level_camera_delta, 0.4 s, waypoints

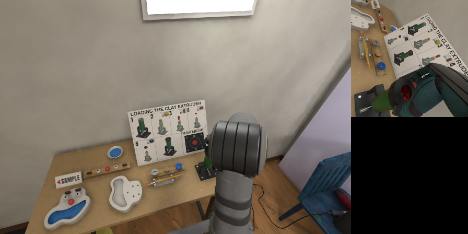R 162 582 458, 1 100 0, -75 1 66, 34, tips 12 6 104, 14 68 105, 5 37 56. Base. Camera 759, 0 64 76, 100 0 0

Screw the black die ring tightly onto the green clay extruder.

R500500498500591500485t502518499i500483498m500500498 B500500500
